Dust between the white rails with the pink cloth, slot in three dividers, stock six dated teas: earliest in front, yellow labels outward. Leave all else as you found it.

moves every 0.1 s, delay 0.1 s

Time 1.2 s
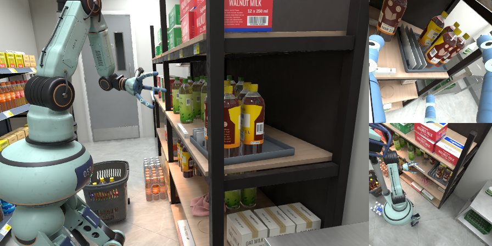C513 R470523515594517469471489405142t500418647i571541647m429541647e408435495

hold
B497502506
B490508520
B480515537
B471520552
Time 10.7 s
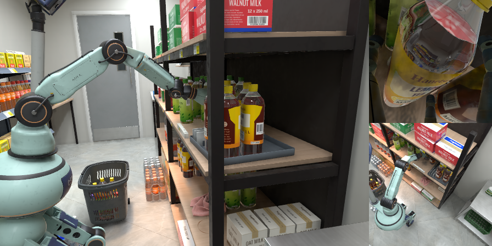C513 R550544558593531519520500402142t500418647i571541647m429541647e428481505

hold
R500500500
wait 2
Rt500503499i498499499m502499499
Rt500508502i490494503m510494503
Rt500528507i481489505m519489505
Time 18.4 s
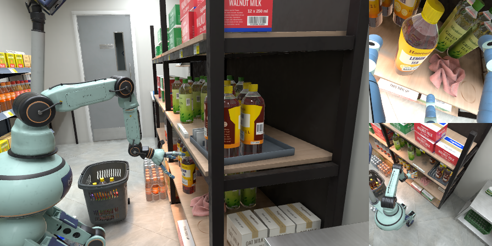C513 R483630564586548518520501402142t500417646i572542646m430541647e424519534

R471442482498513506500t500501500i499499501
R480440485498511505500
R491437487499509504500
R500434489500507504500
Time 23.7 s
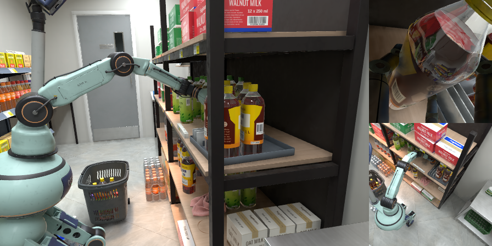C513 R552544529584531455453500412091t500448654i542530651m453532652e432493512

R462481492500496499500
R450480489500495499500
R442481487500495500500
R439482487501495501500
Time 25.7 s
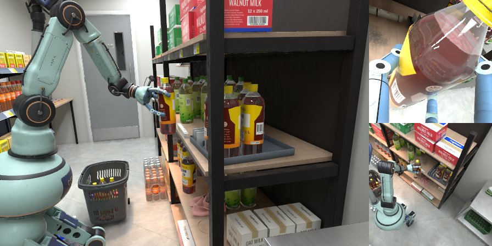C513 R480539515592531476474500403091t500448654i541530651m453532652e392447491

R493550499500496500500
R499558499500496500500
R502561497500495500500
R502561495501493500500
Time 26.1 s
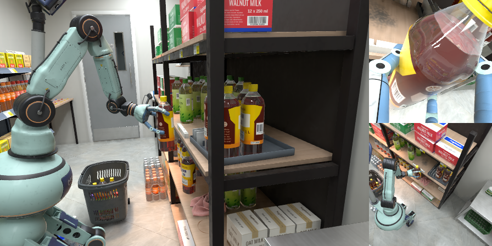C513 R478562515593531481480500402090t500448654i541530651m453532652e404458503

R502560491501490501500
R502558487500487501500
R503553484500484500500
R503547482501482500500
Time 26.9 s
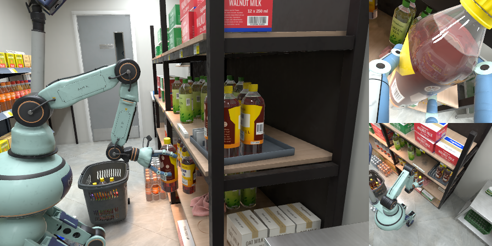C513 R481607504592531523524501403089t500449654i539530652m453532652e442501499

R510529481500480500500
R514530481501479500500
R520531482501478500500
R527531483500477499500
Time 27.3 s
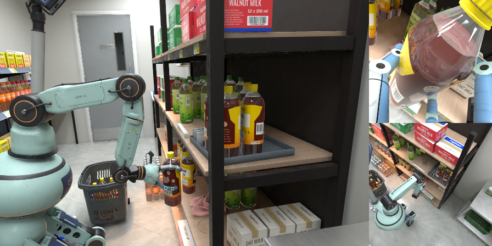C513 R486621498582531549551501414089t500449654i538530652m453532652e451515474

R535529484499477499500
R541527486499478500500
R544523489499480500500
R545521492499483500500
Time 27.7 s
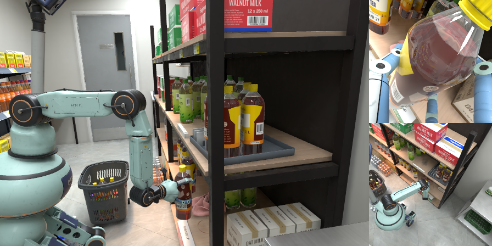C513 R501635493561530573577501436088t500449654i538530652m453532652e452529456

R543517494499485500500
R539514496499487500500
R535511496499490499500
R529508497500492499500
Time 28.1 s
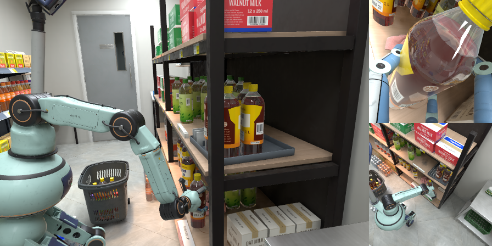C513 R517644492543531585589501455088t500449654i538530652m453532652e450547451

R520506498500495499500
R511505499
R506502500
R503501500
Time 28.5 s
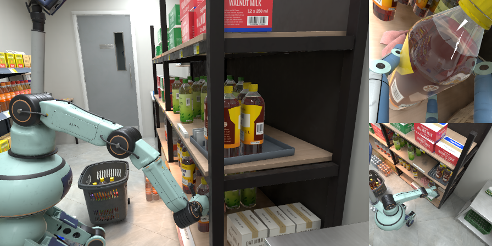C513 R523648491537530588592500461088t500449654i538530652m454532652e446562450

hold
hold
hold
R502502500t500515500i497494501m506492501
Rt500501500i499500500m500499500
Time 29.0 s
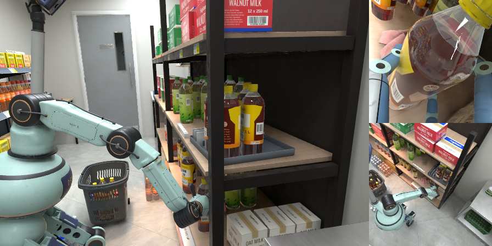C513 R524648491538531587592501460088t500448654i539529652m455532652e446562450

Rt500498499i501501500m498501500
R501502499t500497499i503501501m496502501
R501502497t500498496i514506501m490504500
R501501494499500500500t500486490i525509497m483506497
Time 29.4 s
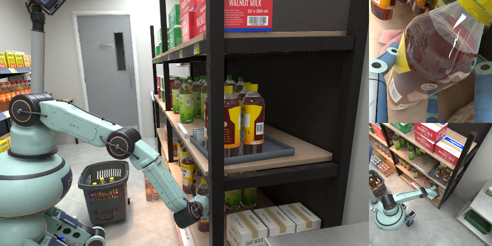C513 R524649491538530587592501460097t500442653i542532652m452534653e446563450

R498500488t500473487i524508495m483505495
R494498483500501499500t500467489i517505495m486504495
R490493482499505498500t500482498m491503496
R487488483498509498500t500500504i505501498m494502498
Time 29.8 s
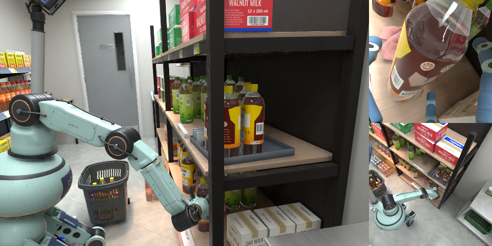C513 R522648485540531587591499459142t500413641i567540648m434539648e446562448

R482485485497512497500t500506506
R478484487496514496500t500506504
R473485493494515495500
R467489501492516495500
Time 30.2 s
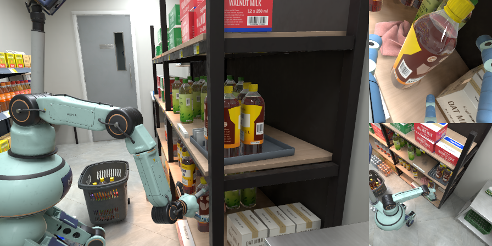C513 R514642479558532575581492442142t500416646i570540647m429541647e449543445

R465494513490516497500t500501500
R468498523490515498500
R476502529491513499500
R484505530493511501500
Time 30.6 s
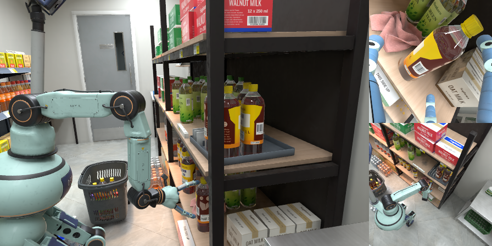C513 R501640485574539554565479427142t500418647i571540647m429541647e452529454

R491504524495507501500
R497502514497504501500
R500501506
hold
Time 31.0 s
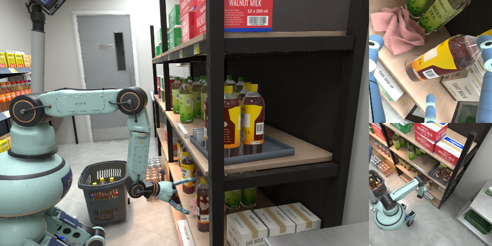C513 R498641493579543544558475422142t500418646i571540647m429541647e453528468

R500500501
hold
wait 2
R500501505499501500500t500512500i490495500m510494500
R501503512498503501500
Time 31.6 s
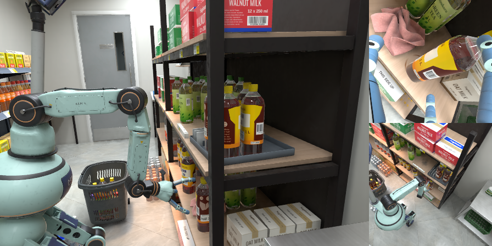C513 R498641493579543544557475422142t500418647i571540647m430541647e453528469

R505507523496506502500t500511500i491495499m509495499
R508510535493509503500t500507500i492495499m508496499
R512514545491511504500t500506500i491495499m509495499
R516517550490512505500t500505500i490494500m510494500
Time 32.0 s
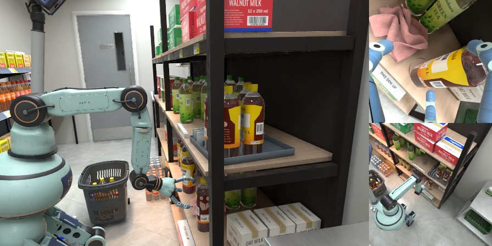C513 R501645505581549533550471419118t500433647i558533647m442533647e451527482

R517519551490512506500t500506500i489494500m510494500
R516519550491512506500t500507500i489494500m511494500
R514516543493511505500t500508500i496497500m504498500
R511514536494509504500t500508500i496497500m504497500
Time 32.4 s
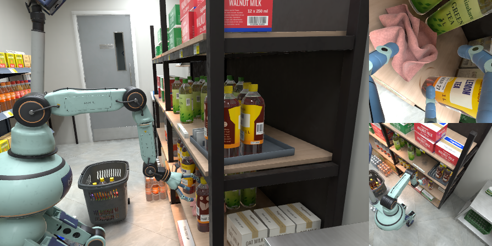C513 R508653526581558512539463415094t500440647i545526646m455526647e445531506

R507509524496506503500t500508500m502498500
R504505514498504502500t500497500i498499500m502499500
R502502506t500505500i487493499m512493499
Rt500503500i499500500m501500500
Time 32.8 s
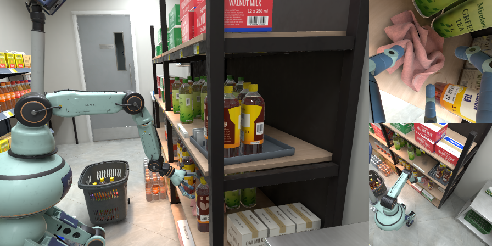C513 R511657534579561502533461414087t500445647i543524647m457525647e440536515

Rt500504499
Rt500503499i501501500m499500500
R501501500t500502500i503502500m498501500
R504504499
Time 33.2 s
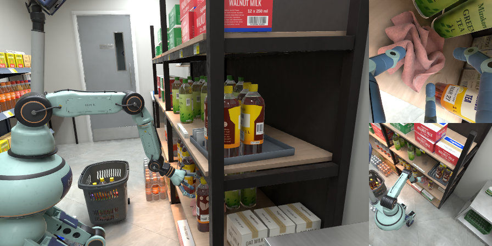C513 R511657535579561502533461414079t500450646i540523646m460523647e439536515

R508508499i502501500
R515515499
R520523498
R523525498
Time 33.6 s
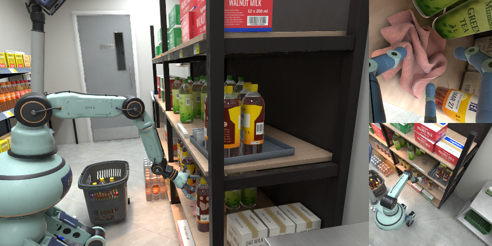C513 R516662534579562502533461414081t500452647i542524646m459524647e440541514

R523525498
R520524499
R515521499
R509515500
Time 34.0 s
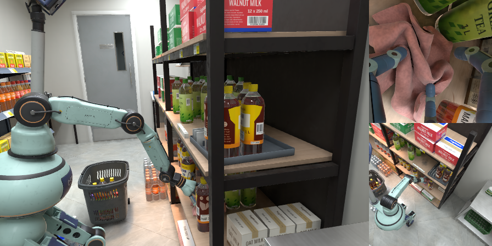C513 R525672534579562502533461414081t500452647i542524646m458524647e439557510

R505509501
R503505500
Rt500498500
Rm499501500
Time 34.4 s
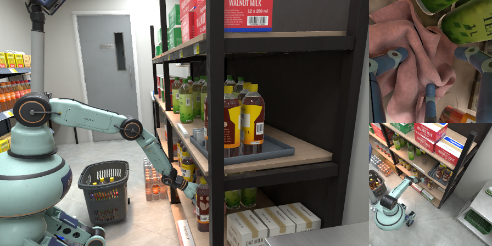C513 R527675534579561503533461414080t500453647i542524646m459524647e437564508

hold
Rt500504500i496497500m504497500
R500503500t500505500m504497500
R500504499i496498500
R499505499t500505500i496498500m504497500
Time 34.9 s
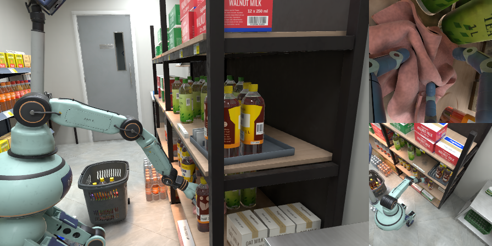C513 R528676534579561503533461414073t500457646i539522646m462523647e437564508

R499506499t500504500i496498500m504497500
R499507499t500504500i496498500m504497500
R500508499t500504501i496498500m504497500
R500508499t500503501i496498500m503496500
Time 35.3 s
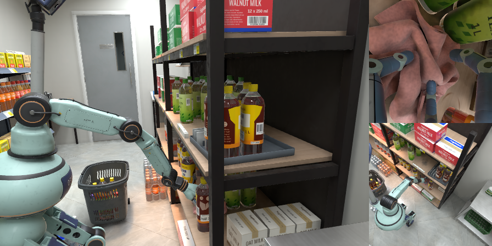C513 R527677534579561503533461414062t500463646i535520647m466521646e436566508

R499508499t500503501i496498500m503496500
R499508499t500503501i496497500m503496500
Rt500503501i496497500m502495500
Rt500502501i496497500m502495500
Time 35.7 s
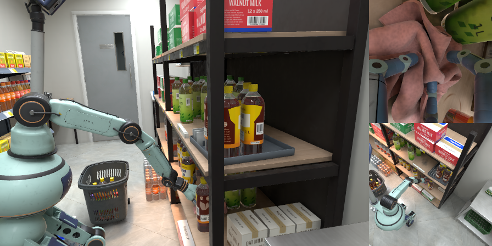C513 R528678534579561503533461414050t500471645i531518647m472520646e436568508

Rt500502501i496498500m502495500
R499505498t500502501i496498500
Rt500502501i496498500m502495500
Rt500502501i496498500
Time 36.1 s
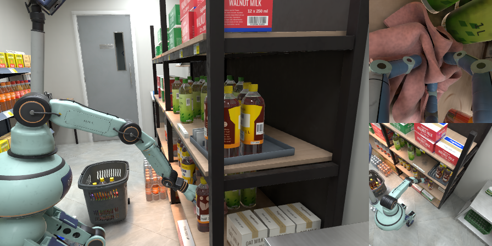C513 R528678534579561503533461414040t500476645i526515647m476518646e436568508

Rt500502501i496498500m501495501
Rt500502501i496498500m502495501
Rt500503501i496498500
Rt500503501i496498500m503495500
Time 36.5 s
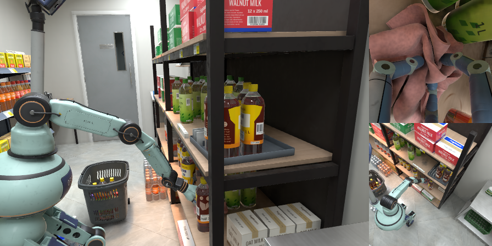C513 R527679534579561503533461414033t500480646i522513647m478516647e436569508

Rt500504501i496498500m504494500
Rt500504501i495497500
Rt500505500i495497500m504494499
Rt500506500i495497500m505493499
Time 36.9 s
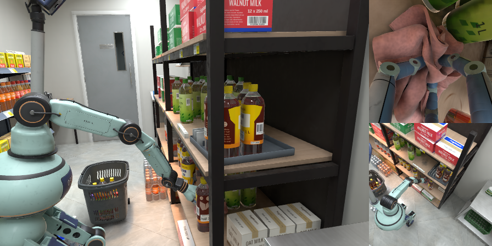C513 R527679534579561502533461414026t500484647i519511647m481515648e436569508

Rt500507499i494497499m505493499
Rt500501499i494496499m501495499
Ri493496499
hold
R499500499i493496499
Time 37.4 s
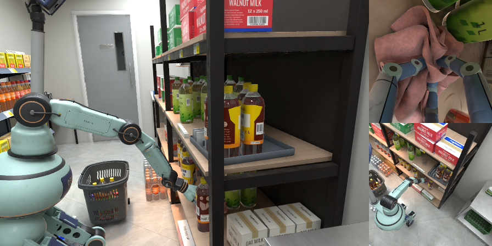C513 R527679534579561502533461414022t500485647i516509648m482515648e435569508

R499495500t500503499i494497497m504494498
R500485500t500515493i480489488m518486490
R500473500t500525485i469482475m531480478
R501463500t500530480i464479468m536478471
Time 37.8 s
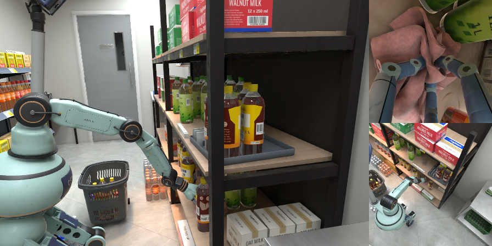C513 R527676534579561502533461414018t500486647i513507648m482512647e437564508

R500457500t500528481
R493456499t500527482i467480470m532479473
R484455499502501500500
R471456498504503501500
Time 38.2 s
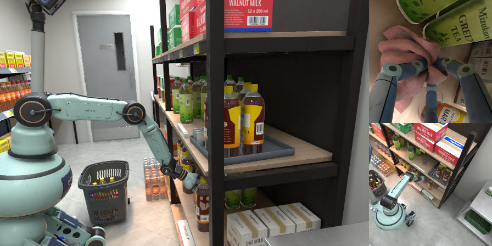C513 R526658533579561503533461414012t500488645i511507646m486510646e442543510

R460456497506504501500
R455457496509506501500
R456458497511509501500
R459458499514511501500m531479474
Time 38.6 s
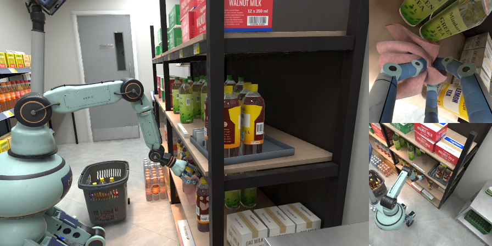C513 R510639532579562505529470409012t500488646i511507646m487511646e440518513

R463459500516512501500
R466457500517513502500i466481470
R468454502518513502500
R468449503519514502500
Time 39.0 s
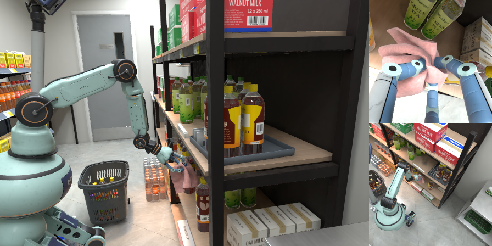C513 R494621532578562506514493401012t500488646i512505646m489512645e432498514

R470445505520515502500
R474442507520515503500
R478441508519514503500
R483438510518514503500
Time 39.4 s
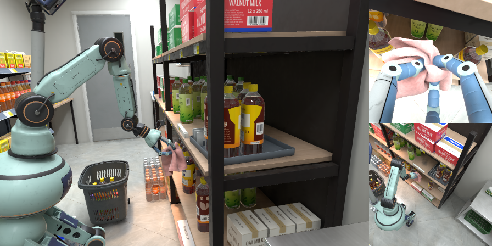C513 R481598534578562509493522403012t500488646i514504646m493513644e419475511

R488437511518514503500m524477476
R494436513519514503500i463484470
R500437514519514504500
R509438517520515505500
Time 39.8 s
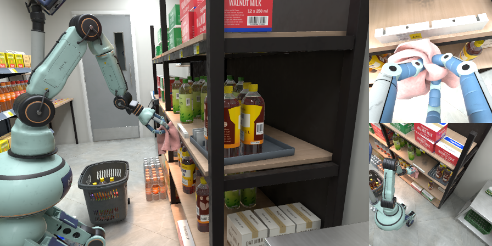C513 R475571539578562510473547416012t500488646i515502646m496513643e402455500

R518443519522516505500m520477478
R531453522523518506500
R543465524523519507500
R553480525521517508500
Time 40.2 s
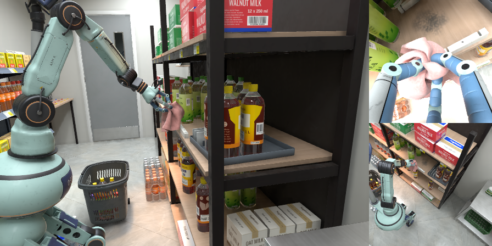C513 R483546547575565512451567444012t500488645i516500646m499514642e393448491

R556493524518515507500t500527482m516477481
R557501522515513507500
R554507519511510506500
R550512515507506501500
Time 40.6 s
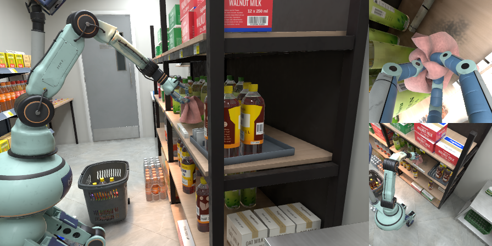C513 R506541558571570514434572478012t500489645i516499646m502513640e405456498

R547517511504502496500t500527482i460488470
R545520509502500493500
R544521509502500493500
R540524508501500493500
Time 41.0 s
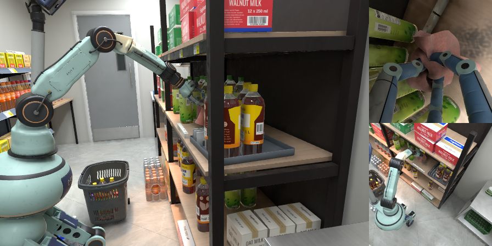C513 R527547563573567515435574487012t500489645i517498646m503513640e418471506

R535527506501500494500
R529530506501499495500
R526532505501499495500
R519531503500500496500m513478483
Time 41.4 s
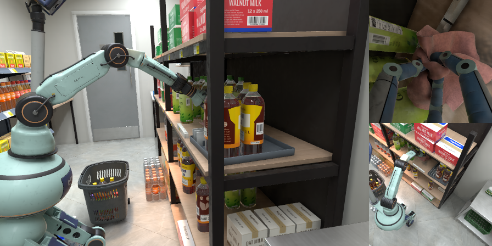C513 R543557567578561516441580488012t500489645i517498646m503513639e428486511

R512529502500500497500
R507525501
R503520500
R500513500
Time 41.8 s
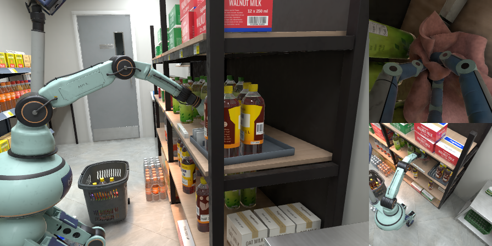C513 R549569568580558517444582488012t500489645i517498646m503513639e433498513

R499509500
hold
hold
R493503498500500501500
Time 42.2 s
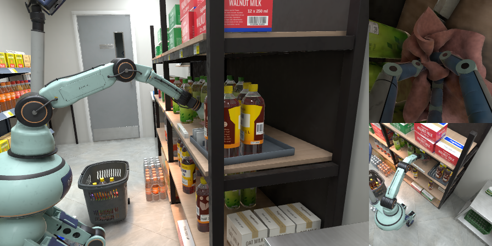C513 R549573568580557517444582488012t500488645i517498646m504513639e434500513

R484503496500500503500
R471502494499500505500
R460502492498500506500
R455502490498500507500
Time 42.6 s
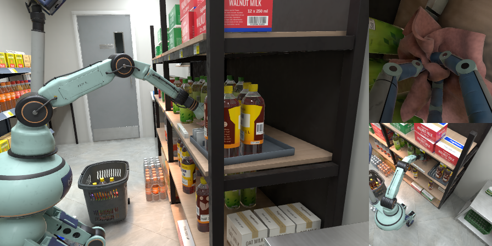C513 R543573566578560517441580488012t500489645i517498646m504513639e431493512

R454502489498500508500
R454502489498500508500
R456502489498500508500
R467502484498500506500
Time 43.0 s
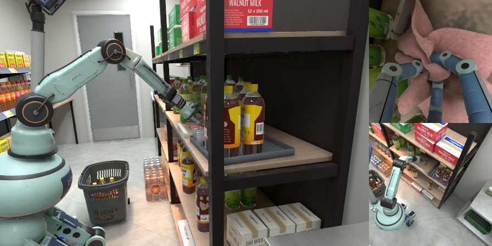C513 R523573562573567515434574486012t500489645i517498646m504513639e423479510

R480502479499500504500
R500503479
R516503483500500500500
R530503494500500497500
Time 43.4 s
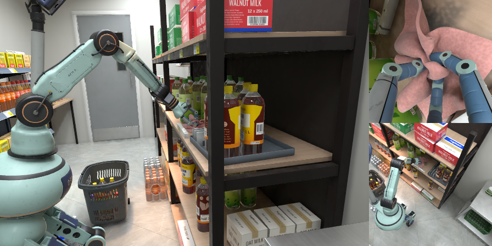C513 R515573555569571515431571486012t500489645i517498646m504513639e420472506

R540503504501500495500m512478484
R545503508501501494500
R545502509501500493500
R546502509501500493500
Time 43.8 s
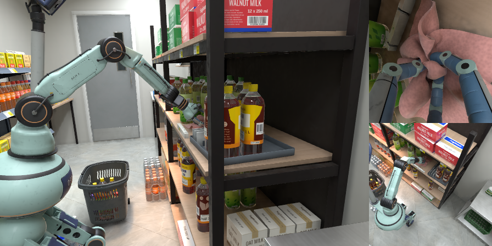C513 R531573555574566515435575487012t500489645i517498646m504513639e427480507

R544502508502500493500
R536502499501500494500
R525502488
R509501481
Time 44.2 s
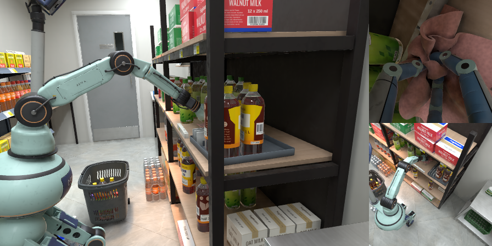C513 R548573557579559516442581488012t500489645i517498646m504512638e434493508

R493501479500499501500
R475501482500500504500
R462501487499500506500
R455500490498500507500
